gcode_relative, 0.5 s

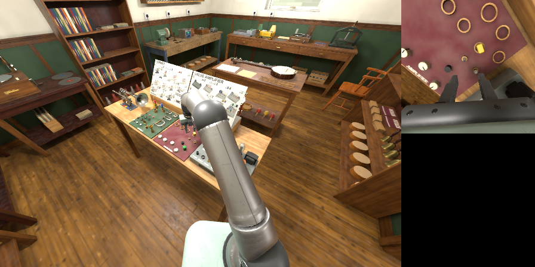R 620 271 117, 0 -1 -100, 36 -93 0, 39. Head 5 46. Camera 13 157 718, 70 6 -72, 8 -100 0

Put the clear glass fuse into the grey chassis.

G91 G1 X13.5 Y13.2 Z-56.8 A0.0 B0.2 C1.9 S39.3
